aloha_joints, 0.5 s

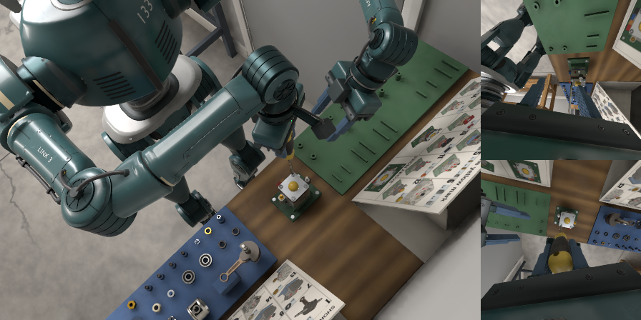R joints 97 -2 -82 79 -85 100 -122, 420 88 239, 0 0 -100, 40 -91 0, 33. L joints 65 58 -62 100 -68 88 108, 417 198 160, -22 -54 -81, 93 -38 0, 60. Torso joints 480. Base. Camera 692 -94 888, -42 14 -89, 66 72 -20
[1.136, 1.004, -1.083, 1.751, -1.180, 1.528, 1.890, 0.54, 1.693, -0.029, -1.423, 1.377, -1.476, 1.738, -2.135, 0.30, 0.480, 0.000, 0.000, 0.000]

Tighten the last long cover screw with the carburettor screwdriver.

[1.136, 1.004, -1.083, 1.751, -1.180, 1.528, 1.890, 0.54, 1.704, -0.032, -1.450, 1.373, -1.457, 1.718, -1.354, 0.00, 0.480, 0.000, 0.000, 0.000]
